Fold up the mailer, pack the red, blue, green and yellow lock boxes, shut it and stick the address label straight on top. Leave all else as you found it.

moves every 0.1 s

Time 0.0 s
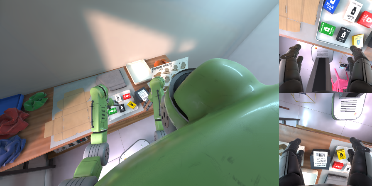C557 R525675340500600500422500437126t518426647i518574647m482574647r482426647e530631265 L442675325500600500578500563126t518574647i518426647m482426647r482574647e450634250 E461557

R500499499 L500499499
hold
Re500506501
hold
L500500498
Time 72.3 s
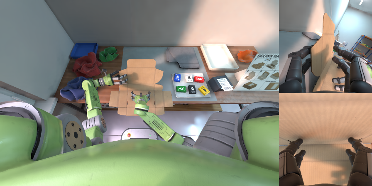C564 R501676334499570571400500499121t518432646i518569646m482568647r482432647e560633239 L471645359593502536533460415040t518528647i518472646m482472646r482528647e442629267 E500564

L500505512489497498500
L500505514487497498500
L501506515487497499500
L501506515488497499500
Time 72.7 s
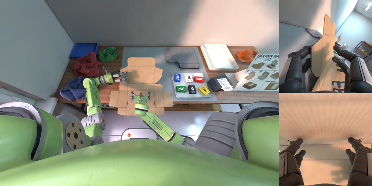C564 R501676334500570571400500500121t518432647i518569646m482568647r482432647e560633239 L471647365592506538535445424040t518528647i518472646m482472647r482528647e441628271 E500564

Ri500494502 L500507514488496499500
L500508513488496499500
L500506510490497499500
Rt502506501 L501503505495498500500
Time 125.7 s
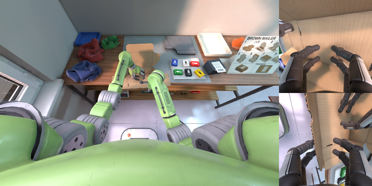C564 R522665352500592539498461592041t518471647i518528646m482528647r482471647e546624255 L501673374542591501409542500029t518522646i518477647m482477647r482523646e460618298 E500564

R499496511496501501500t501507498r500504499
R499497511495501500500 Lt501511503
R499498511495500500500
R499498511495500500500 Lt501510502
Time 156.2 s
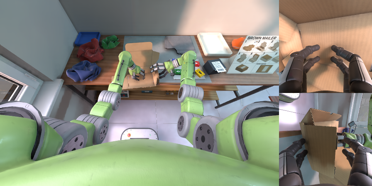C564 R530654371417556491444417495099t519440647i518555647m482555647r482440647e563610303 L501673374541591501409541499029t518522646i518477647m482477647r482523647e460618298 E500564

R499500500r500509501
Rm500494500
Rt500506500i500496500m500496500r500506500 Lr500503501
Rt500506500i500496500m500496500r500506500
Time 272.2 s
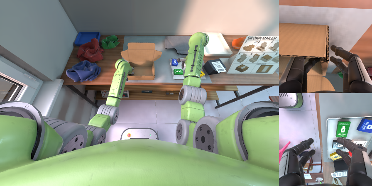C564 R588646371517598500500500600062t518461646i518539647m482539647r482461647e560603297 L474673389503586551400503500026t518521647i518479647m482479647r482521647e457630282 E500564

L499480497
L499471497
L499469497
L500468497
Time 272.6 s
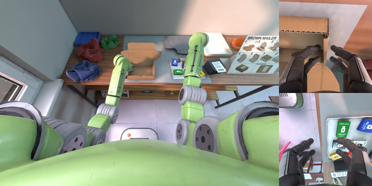C564 R588646371517598500500500600062t518461646i518539647m482539647r482461647e560603297 L474663388503586551400503500026t518521647i518479647m482479647r482521647e457628282 E500564

L500468497
L495472497500503500500t500501500m500499500r500501500
L485480498500509500500
L477485499500513500500i500499500
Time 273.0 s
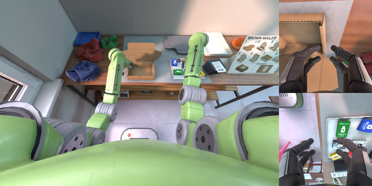C564 R588646371517599500500500600062t518461646i518539647m482539647r482461647e560603297 L470651387507586551400503509026t518521647i518479647m482479647r482521647e456625284 E500564

L476487500500515499500m500499500
L476487500500515499500t500501500r500501500
L476487500500515500500i500499500
L476487500500515500500t500501500i500499500m500499500
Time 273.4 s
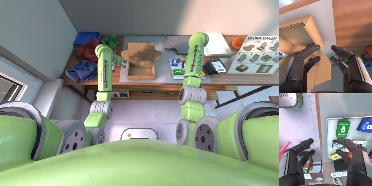C564 R588646371517598500500500600062t518461646i518539647m482539647r482461647e560603297 L461646387518586548405503530028t518522647i518478647m482478647r482522647e450623286 E500564

L476487500500515500500
L481490499500512500500
L490495498
hold
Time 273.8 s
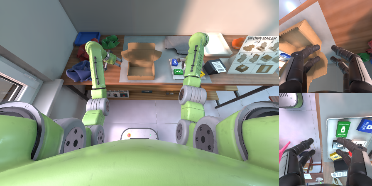C564 R588646371517598500500500600062t518461646i518539647m482539647r482461647e561603297 L455643387525586545410503543029t518523647i518477647m482477647r482522647e446621289 E500564

L500499499
hold
hold
L499500498 B501499500
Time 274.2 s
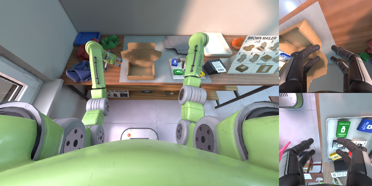C564 R588646371517598500500500600062t518461646i518539647m482539647r482461647e560603297 L454643387525586545410503543029t518523647i518477647m482477647r482522647e446621289 E500564

L499500497 B502499500
L498499496 B503498500
L497499496 B504497500
L496499495 B505496500
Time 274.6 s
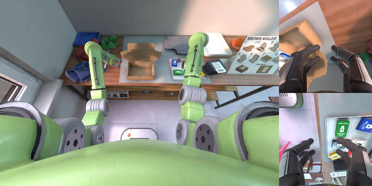C564 R589646371517598500500500600062t518461646i518539647m482539647r482461647e560603297 L454643386525586545410503543029t518523647i518477647m482477647r482522647e446621288 E500564

L496500493 B505496500
L496500492 B506496500
L495499491 B507495500
L493499491 B508494500
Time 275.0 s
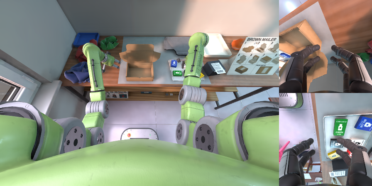C564 R588646371517598500500500600062t518461646i518539647m482539647r482461647e560603297 L452643383525586545410503543029t518523647i518477647m482477647r482522647e445622285 E500564

L493500491 B509493500
L493499490 B510493500
L493500489 B511492500
L492500488 B511492500
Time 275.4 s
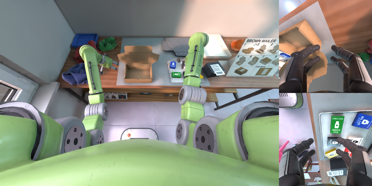C564 R588646371517598500500500600062t518461646i518539647m482539647r482461647e560603296 L448643379524586545410503542029t518523647i518477647m482477647r482522647e444623282 E500564

L491499487 B512491500
L491499487 B512491500
L490499487 B513491500
L490500486 B513491500
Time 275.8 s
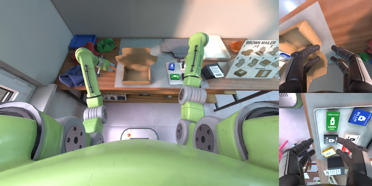C564 R588646371517598500500500600062t518461646i518539647m482539647r482461647e560603296 L444643374525586545410503543029t518523647i518477647m482477647r482522647e443624278 E500564

L490500486 B513490500
L490499486 B513490500
L490499485 B514490500
L490500484 B515490500
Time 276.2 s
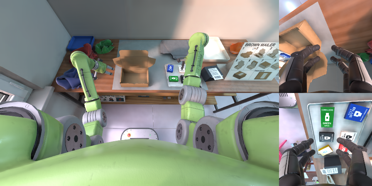C564 R588646371517598500500500600062t518461646i518539647m482539647r482461647e560603296 L440643368524586546410503542029t518523647i518477647m482477647r482522647e442625273 E500564

L490500485 B515489500
L489500486 B514489500
L489499485 B514490500
L490499484 B514490500
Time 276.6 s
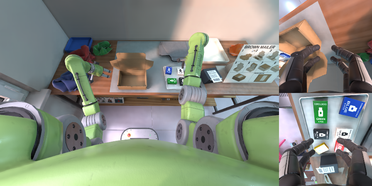C564 R588646371517598500500500600062t518461646i518539647m482539647r482461647e560603296 L436643362524586545410503542029t518523647i518477647m482477647r482522647e442626269 E500564

L489499485 B514490500
L489500486 B514490500
L490500486 B514490500
L491500486 B513490500
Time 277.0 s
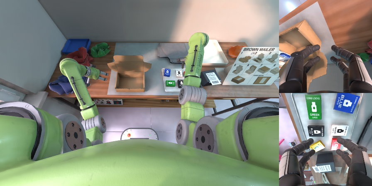C564 R588646371517598500500500600062t518461646i518539647m482539647r482461647e560603296 L432643356525586545410503543029t518523647i518477647m482477647r482522647e442626265 E500564

L491499487 B512491500
L491499487 B512491500
L491499487 B512491500
L491500488 B511492500
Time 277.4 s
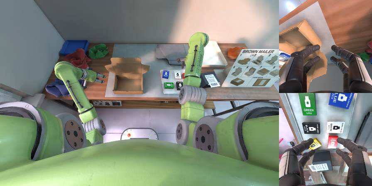C564 R588646371517598500500500600062t518461646i518539647m482539647r482461647e560603297 L428642351525586546410503543029t518523647i518477647m482477647r482522647e442626262 E500564

L492500489 B511493500
L493500490 B510493500
L494500490 B509493500
L494500490 B508494500
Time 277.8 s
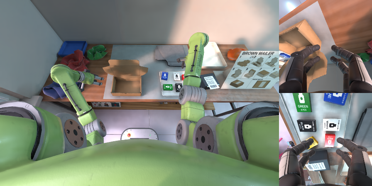C564 R588646371517598500500500600062t518461646i518539647m482539647r482461647e560603297 L425643347525586545410503542029t518523647i518477647m482477647r482522647e443626259 E500564

L494499491 B508494500
L495499493 B507495500
L495499494 B506496500
L496499494 B505497500
